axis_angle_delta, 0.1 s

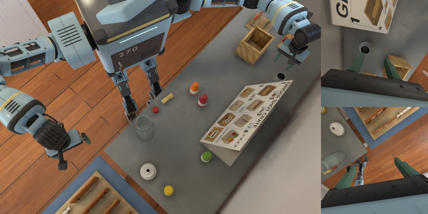R 399 -422 308, 0 0 -100, 0 -100 0, 110. L 455 571 238, 0 0 -100, -94 -34 0, 57. Base. Camera 720 -220 1219, -32 17 -93, 47 88 0

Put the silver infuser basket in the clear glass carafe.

right position: 0.0 0.0 0.0
left position: 0.9 1.1 -2.0; rotation: 0.73 -0.65 -0.19 0.2; gripper: 6.2
base: 0.0 0.0 0.0
